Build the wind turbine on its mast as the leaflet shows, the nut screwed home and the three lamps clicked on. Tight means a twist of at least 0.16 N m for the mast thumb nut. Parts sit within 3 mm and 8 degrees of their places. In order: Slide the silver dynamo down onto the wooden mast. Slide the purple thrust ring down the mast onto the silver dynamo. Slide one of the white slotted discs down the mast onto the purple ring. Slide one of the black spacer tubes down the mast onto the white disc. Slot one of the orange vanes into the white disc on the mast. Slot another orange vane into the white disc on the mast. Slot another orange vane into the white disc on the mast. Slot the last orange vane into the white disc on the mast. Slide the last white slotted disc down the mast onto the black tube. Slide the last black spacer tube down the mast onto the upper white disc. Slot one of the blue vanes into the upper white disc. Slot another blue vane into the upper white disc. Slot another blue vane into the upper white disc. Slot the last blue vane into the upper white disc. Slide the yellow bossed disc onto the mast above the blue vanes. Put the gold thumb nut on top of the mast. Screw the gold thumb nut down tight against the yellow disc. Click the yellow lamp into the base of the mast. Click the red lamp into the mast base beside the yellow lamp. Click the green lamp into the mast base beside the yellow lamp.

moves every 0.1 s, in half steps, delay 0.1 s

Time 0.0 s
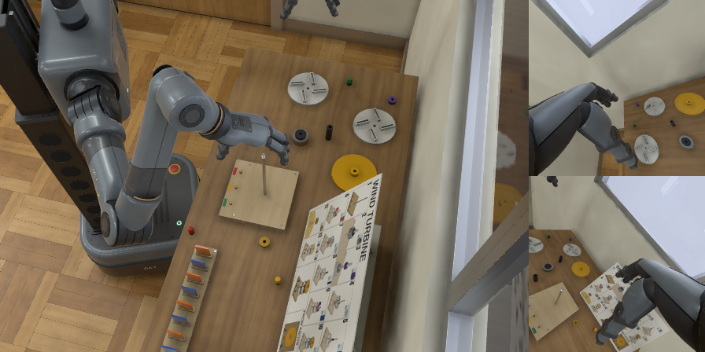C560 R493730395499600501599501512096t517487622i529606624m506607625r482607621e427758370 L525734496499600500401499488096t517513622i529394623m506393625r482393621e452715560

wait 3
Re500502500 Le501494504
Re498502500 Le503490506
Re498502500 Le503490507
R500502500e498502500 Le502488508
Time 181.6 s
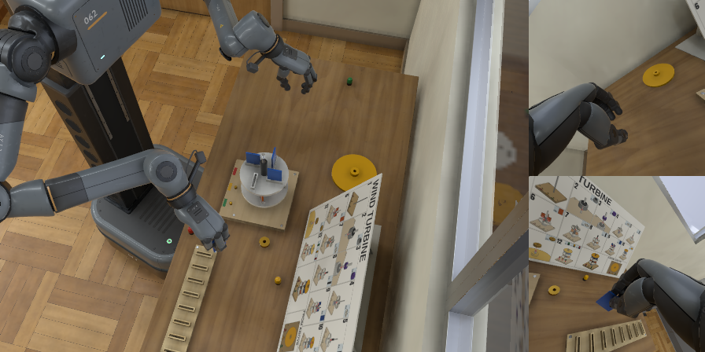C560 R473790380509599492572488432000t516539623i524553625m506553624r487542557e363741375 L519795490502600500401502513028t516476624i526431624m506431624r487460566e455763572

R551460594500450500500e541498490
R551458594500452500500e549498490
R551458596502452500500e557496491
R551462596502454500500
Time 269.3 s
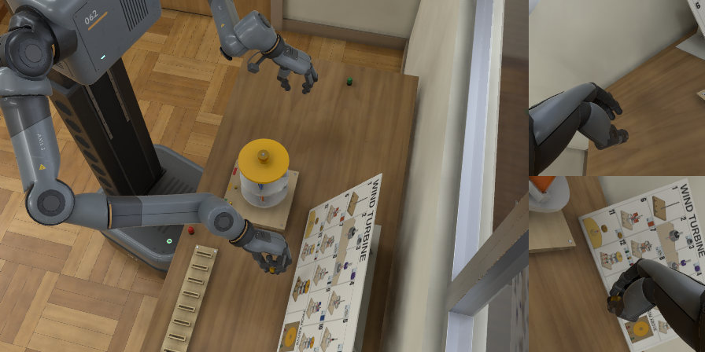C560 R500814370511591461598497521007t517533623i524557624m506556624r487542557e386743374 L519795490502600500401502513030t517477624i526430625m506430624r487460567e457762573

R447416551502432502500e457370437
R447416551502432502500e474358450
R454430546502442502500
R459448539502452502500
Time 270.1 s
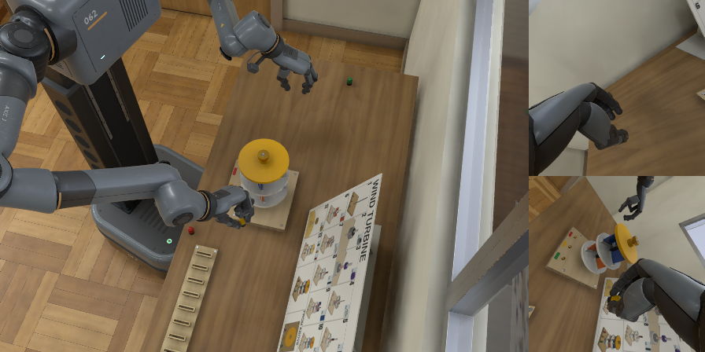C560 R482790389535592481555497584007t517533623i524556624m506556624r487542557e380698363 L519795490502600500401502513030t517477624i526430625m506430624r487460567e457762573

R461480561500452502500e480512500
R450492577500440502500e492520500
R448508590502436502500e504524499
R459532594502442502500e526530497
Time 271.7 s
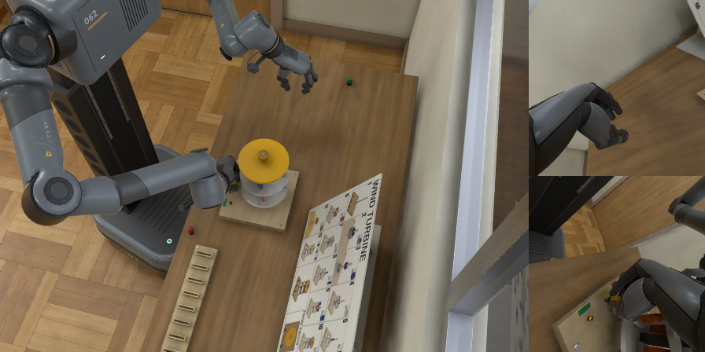C560 R476823429538592509488496599007t517533623i524556624m506556624r487542557e400727369 L519795490502600500401502513030t517477624i526430625m506430624r487460567e457762573

R500500500
hold
R500502500500500502500
R500504500
R502504502t500514496r500501499
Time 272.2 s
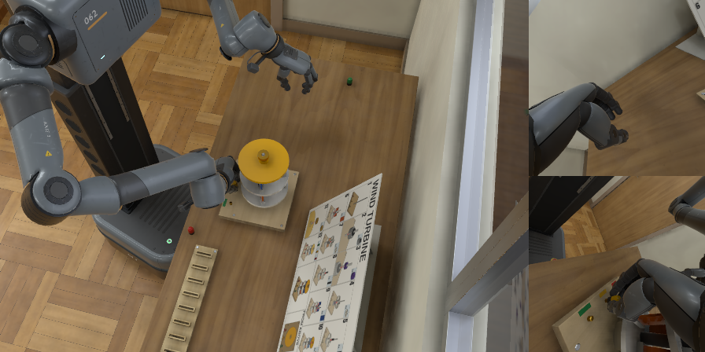C560 R476823428537593509488496599007t517533623i524556624m506556624r487542557e400727370 L519795490502600500401502513030t517477624i526430625m506430624r487460567e457762573

R502506502
R500508502
R498508500
R500510500
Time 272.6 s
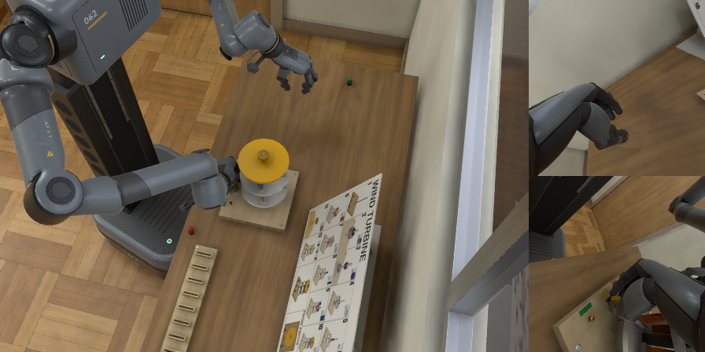C560 R477824429537593509488495599007t517533623i524556624m506557625r486543556e400728370 L519795490502600500401502513030t517477624i526430625m506430624r487460567e457762573

R502508500
hold
hold
R502504500
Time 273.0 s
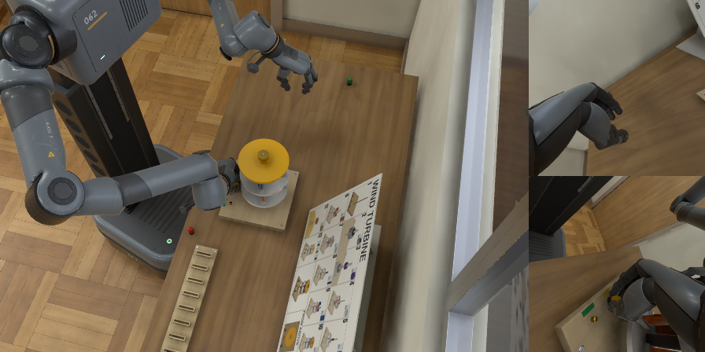C560 R477826429537593509488495599007t517533623i524556624m506557625r486543556e400729370 L519795490502600500401502513030t517477624i526430625m506430624r487460567e457762573

R502508500
R502508500
R500508500t502514495m500492496
R500508498
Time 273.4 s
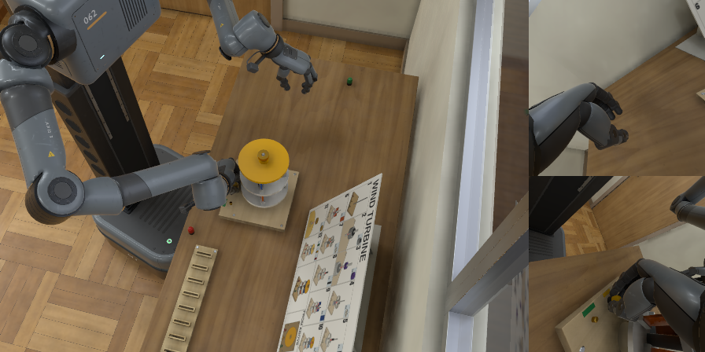C560 R477826429537593509488496599007t516533623i524556624m506557625r486543556e401729371 L519795490502600500401502513030t517477624i526430625m506430624r487460567e457762573

R502510498
hold
hold
hold
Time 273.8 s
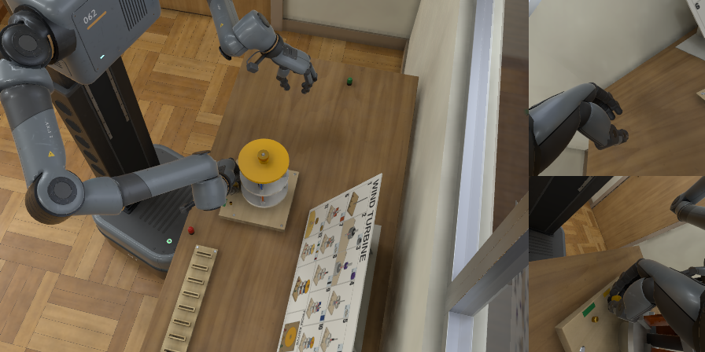C560 R477826429537592509488495599007t516533623i524556624m506557625r486543556e401730371 L519795490502600500401502513030t517477624i526430625m506430624r487460567e457762573

R502504498t502512497i500495499m500493497
R502500498t502509498i500496499m500494498
R502498498t501506499i500497500m500495498
R502496498t501505499i500497499m500496498r500500501
R502492500t501504499i500498499
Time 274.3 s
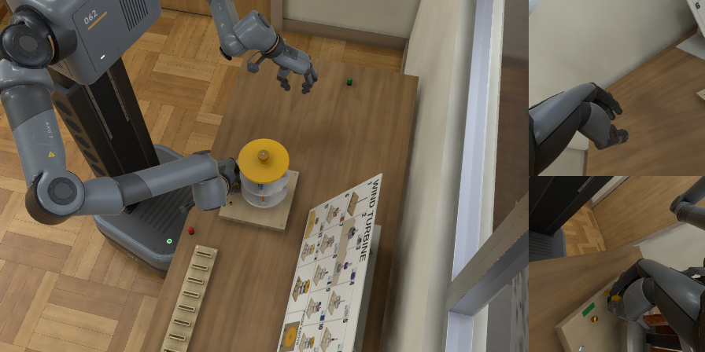C560 R477826429536593509487495599008t517533623i524557625m506558625r486543556e400729370 L519795490502600500401502513030t517477624i526430625m506430624r487460567e457762573

R502490500t501503499m500496498r500499502
Rr500499503
Rt499502499
Ri500498500m500497499r500499502
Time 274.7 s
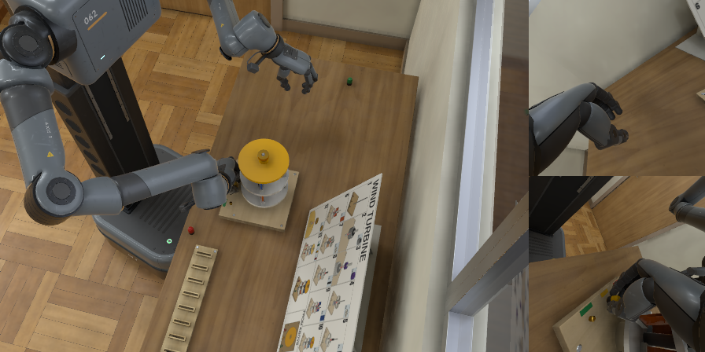C560 R477824429537593509488495599009t518532623i524557625m506557625r487542559e400728370 L519795490502600500401502513030t517477624i526430625m506430624r487460567e457762572

Rm500498499r500499502
Rt500504499m500497498r500499502
Rt500509498i500496499m500495498r500500501
R502498500t501515496i499493497m500492496r500501499
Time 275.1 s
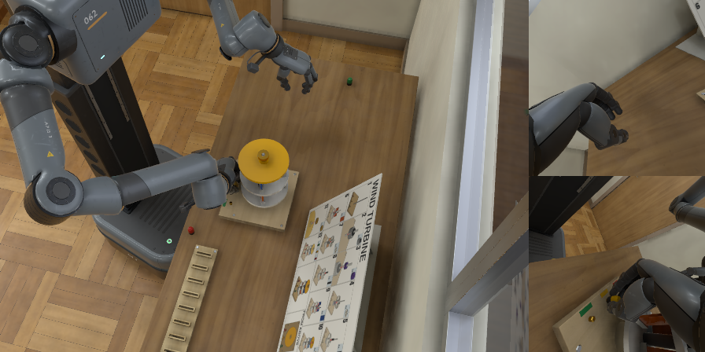C560 R477824429537593509488495599008t518532623i524557625m506557625r487541561e400728370 L519795490502600500401502513030t517477624i526430625m506430624r487460567e457762572

R502492500i499492497r500501498e504488497
R500486500m500492496r500501497
R498490500
Rr500501498
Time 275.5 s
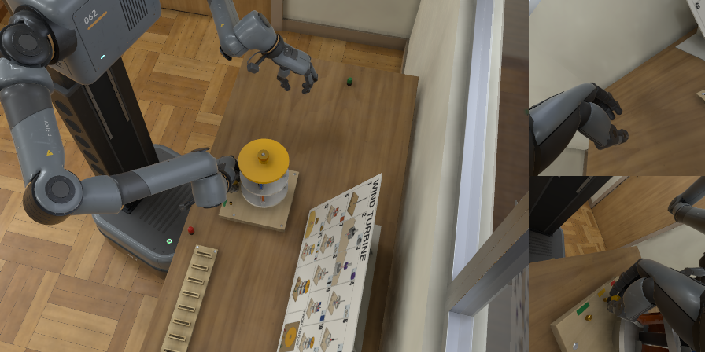C560 R477822429537593509488496599007t517533623i524557625m506556624r487542558e400726369 L519795490502600500401502513030t517477624i526430625m506430624r487460567e457761573

Rr500501498
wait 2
R500502500500500502500
R498504500501500504500
R498506500
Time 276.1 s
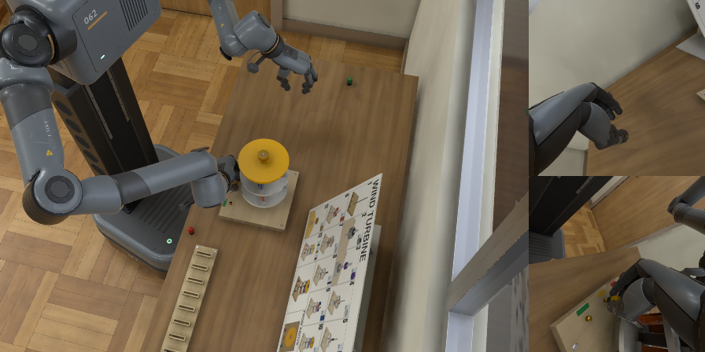C560 R477823429536593509488495599007t517533623i524556625m506556624r486543556e401727370 L519795490502600500401502513030t517477624i526430625m506430624r487460567e457761573

R500508500
R500508500
R500508500
R500508500
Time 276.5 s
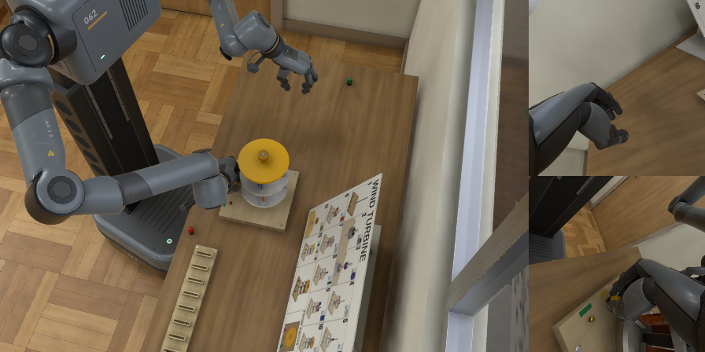C560 R477824429535593509488495599007t517533623i524556625m506556624r486543556e401728370 L519795490502600500401502513030t517477624i526430625m506430624r487460567e457761573

R500506500
hold
hold
R500500500
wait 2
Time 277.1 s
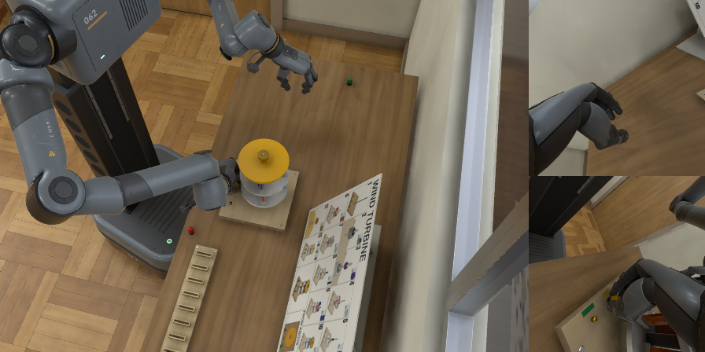C560 R477825429535593509488495599007t517533623i524557625m506556624r486543556e401729370 L519795490502600500401502513030t517477624i526430625m506430624r487460567e457761573

R500504500
R502508500
R500508500
hold
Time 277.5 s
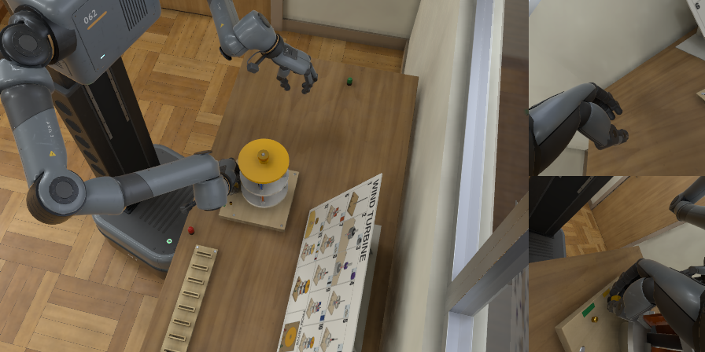C560 R477826429535593509488495599007t517533623i524556625m506556624r486543556e401729371 L519795490502600500401502513030t517477624i526430625m506430624r487460567e457761573

R500510498
R499510496
R500510498
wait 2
R500504498t500510497i500495498m500494497
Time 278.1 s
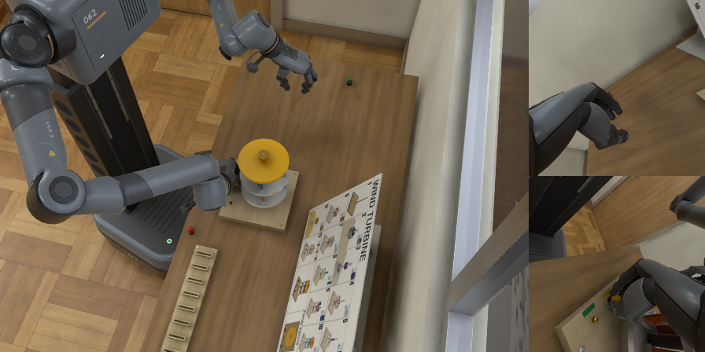C560 R477826429536593509488495599007t517533623i524556625m506556624r486543556e401729371 L519795490502600500401502513030t517477624i526430625m506430624r487460567e457761573

R500498500t500508498i500496499m500495498
R500496500t500506498i500497499m500496498
R500494500t500504499i500497499m500496498
R500492500t499503499i500498499m500496498r500499501
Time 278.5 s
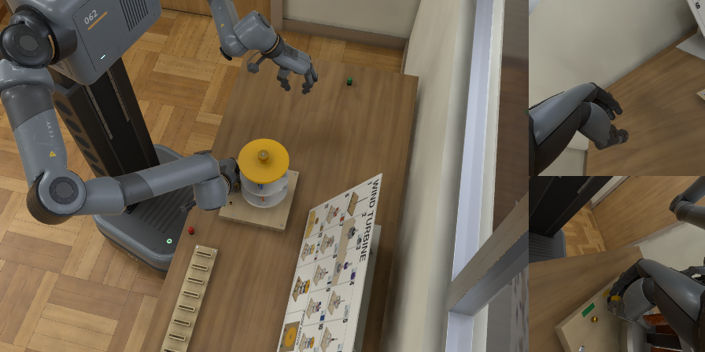C560 R477826429535593509488495599008t517532623i524557625m506557625r486543556e401729371 L519795490502600500401502513030t517477624i526430625m506430624r487460567e457761573

R500490500t499503499m500497498r500499502
R500490500t499502499r500499503
Rr500499503
Ri500499500m500498499
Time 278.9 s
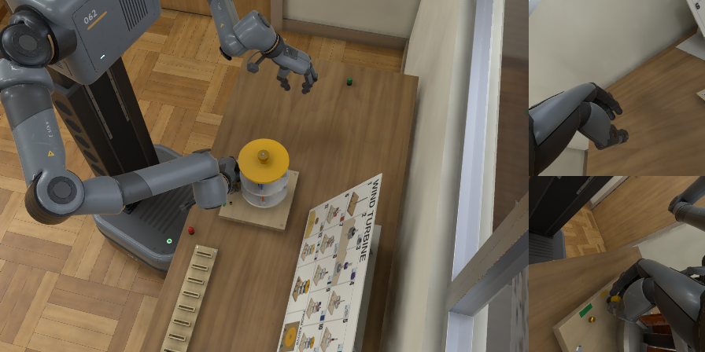C560 R477824429535593509488495599009t516531623i524557624m506557624r487542559e401728370 L519795490502600500401502513030t517477624i526430625m506430624r487460567e457761573

Rt500503500r500500502
Rt501505499i500498500m500497499r500500502
R500500498t501509498i500496499m500495498r500500501
R500498498t501515496i499493498m500492497r500500499
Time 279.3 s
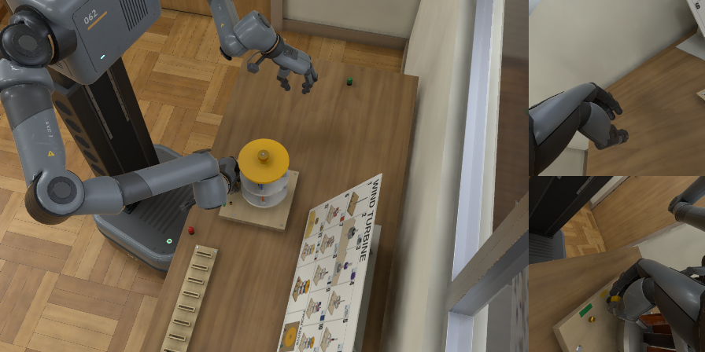C560 R477824429535593509488495599008t517532623i524557625m506557624r487541562e401728370 L519795490502600500401502513030t517477624i526430625m506430624r487460567e457761573

R502492498t501515495i499492497r500500497
R502486500m500492496
R500490500r500501497
hold
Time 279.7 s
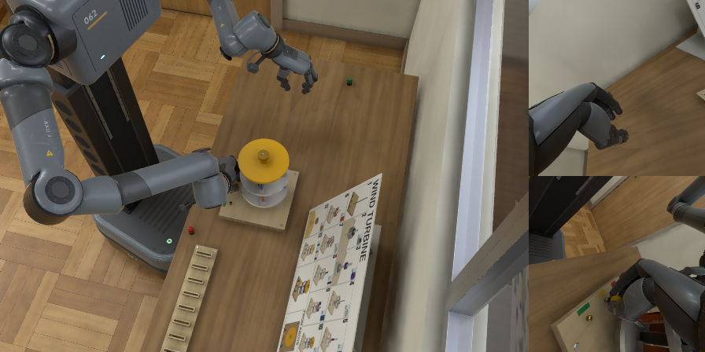C560 R477822428535593509488495599007t517533623i524556625m506556624r487542558e400727370 L519795490502600500401502513030t517477624i526430625m506430624r487460567e457761573

Rr500501498
hold
hold
R498502502501500506500
R498504502502500510500
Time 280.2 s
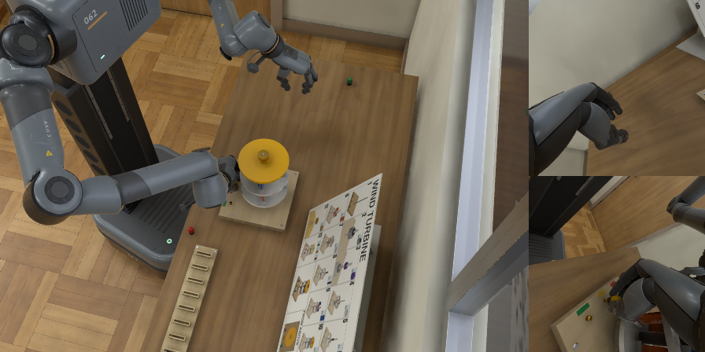C560 R477822429534594509488494599007t517533623i524556625m506556624r486543556e401727370 L519795490502600500401502513030t517477624i526430625m506430624r487460567e457761573

R500506502
R500508500
R498508500
R500508500
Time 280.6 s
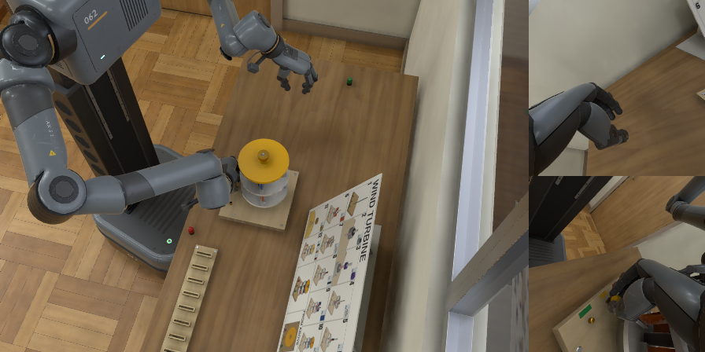C560 R476824429531595510488494599007t517533623i524556625m506556624r486543556e402728371 L519795490502600500401502513030t517477624i526430625m506430624r487460567e457761573

R500508500e509500502
R500508500
hold
hold
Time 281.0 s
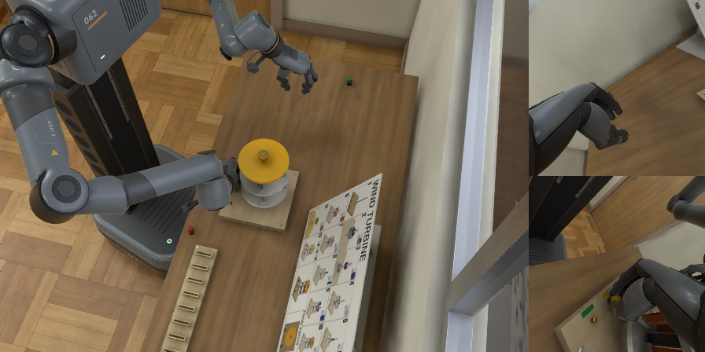C560 R477825429531594510488494599007t517533623i524556625m506556624r486543556e403728371 L519795490502600500401502513030t517477624i526430625m506430624r487460567e457761573

hold
hold
R500504500
R500508500
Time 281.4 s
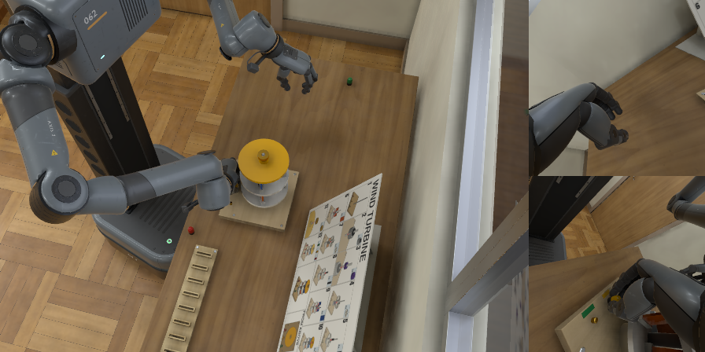C560 R477826429531594510488494599007t517533623i524556625m506556624r486543556e403729371 L519795490502600500401502513030t517477624i526430625m506430624r487460567e457761573

hold
R498508500
R498510500t503514496
R498512498
R498512498500500502500
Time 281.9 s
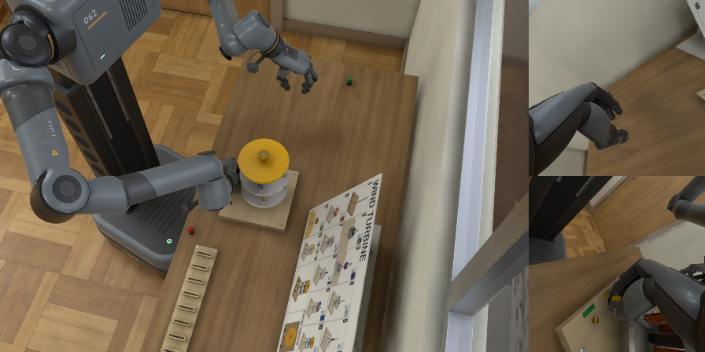C560 R477826429532594510488494599007t517533623i524556624m506556624r486543556e403729371 L519795490502600500401502513030t517477624i526430625m506430624r487460567e457761573

R498510500
hold
hold
R498504500t502511497i500496498m500495498
R498498500t502508498i500497499m500496499
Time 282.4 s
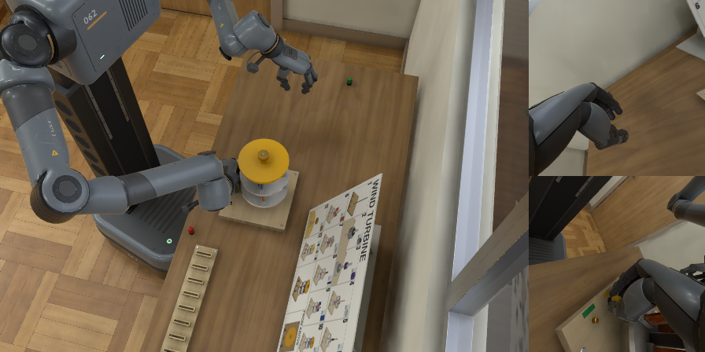C560 R477826429531594510488494599007t517532623i524556624m506556624r486543556e403729371 L519795490502600500401502513030t517477624i526430625m506430624r487460567e457761573

R500496500t502506499m500497499
R500494500t502505499i500498500
R500492500t501504499r500500501
R500490500t501504499i500498499m500497498r500499502
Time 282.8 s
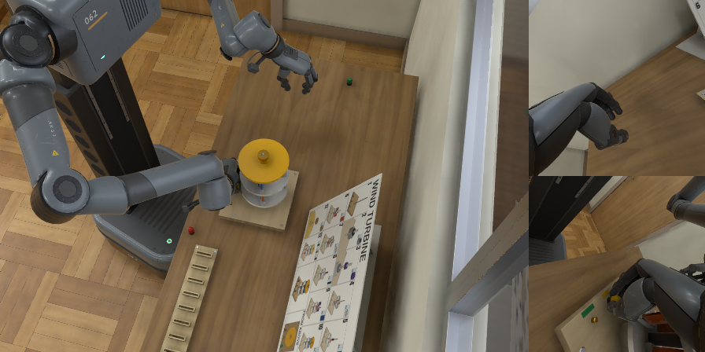C560 R477825429531595510488493599009t517532623i524557625m506557625r486543557e403729371 L519795490502600500401502513030t517477624i526430625m506430624r487460567e457762573

Rt501503499r500499503
Rr500499503
Rt500503499m500498499
Ri500498500r500500502
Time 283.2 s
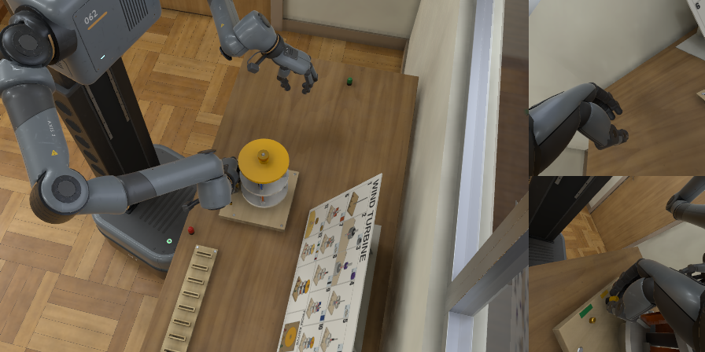C560 R477825429531595510488493599009t518531623i524557625m506557625r487541561e403728371 L519795490502600500401502513030t517477624i526430625m506430624r487460567e457761573

Rt499502500i500499500m500499500r500500501
Rt500501500i500499500r500500499
Rt500499500i500500499m500500499r500500499
R500498500t500499500i500501500m500501500
Rt500498500i500502500m500502500
Rt500497500i500503500m500503500
Rt500495500i501506500m500507500r500500501
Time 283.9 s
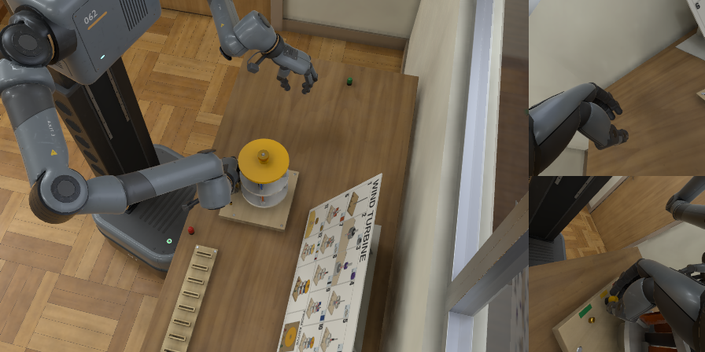C560 R477824429531595510488493599013t518529624i525559625m506559625r487541560e402728371 L519795490502600500401502513030t517477624i526430625m506430624r487460567e457761573

R498500500t500498500i501507500m500507500r500499503
Rt499500500r500499505
Ri500502500
Rr500500503
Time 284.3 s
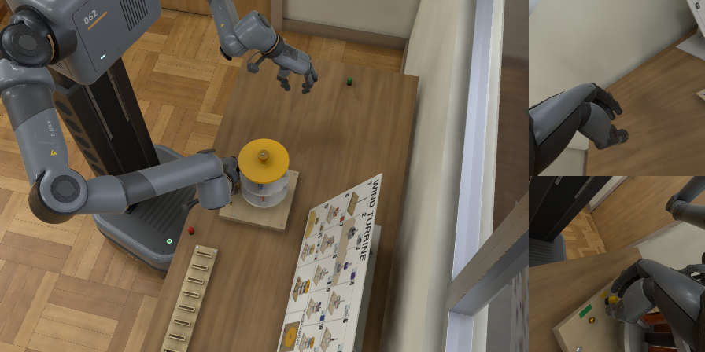C560 R477824429531595510488493599022t517527624i525566625m506566625r487540564e402728371 L519795490502600500401502513030t517477624i526430625m506430624r487460567e457761573

Rr500500502
hold
R500500500
hold
R498498500
R485486497
R470472494
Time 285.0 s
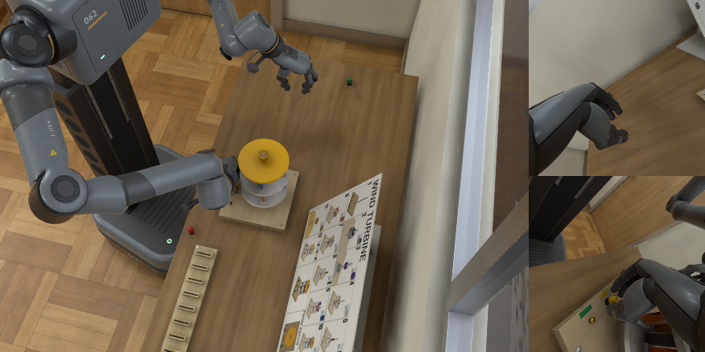C560 R476824429531595510488493599022t517527624i525566625m506566625r487540567e401727370 L519795490502600500401502513030t517477624i526430625m506430624r487460567e457761573

R453464497
R442464495500506500500t500498500i500503500m500503500e455456476
R446478472498532498500t500496500i500504500m500504500
R457494449497556496500
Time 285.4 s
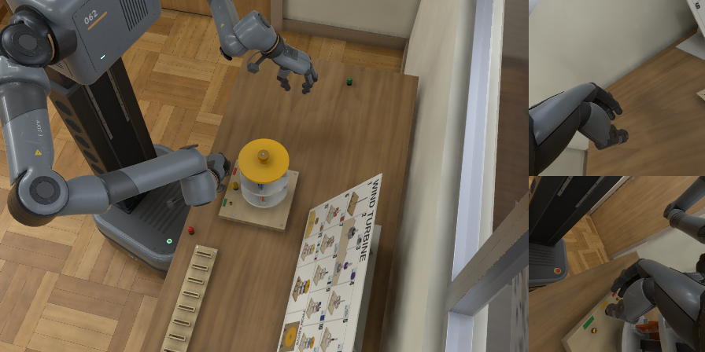C560 R466817427532595508493494600025t517526624i525568625m506568625r487540567e391718365 L519795490502600500401502513030t517477624i526430625m506430624r487460567e457762573

R469504447499556496500
R479504457499548496500e438496498
R487506464499542496500e416534508
R486506462499544496500e398556520
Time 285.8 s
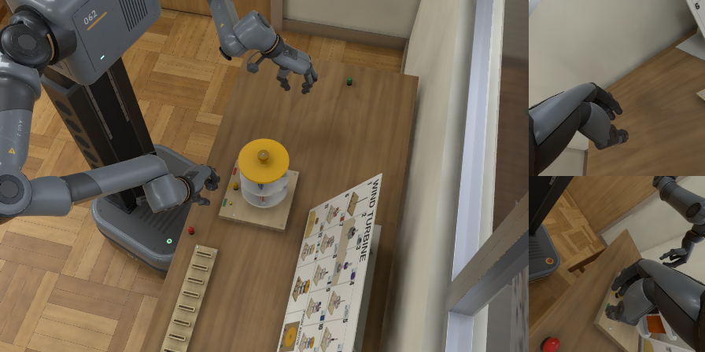C560 R460817416534594494531495595030t517523624i526570625m506570625r487540567e375717364 L519795490502600500401502513030t517477624i526430625m506430624r487460567e457762572

R482508450497550496500e392562531
R481508445495554497500e396562541
R482510438493560497500e399568554
R483512434493566497500
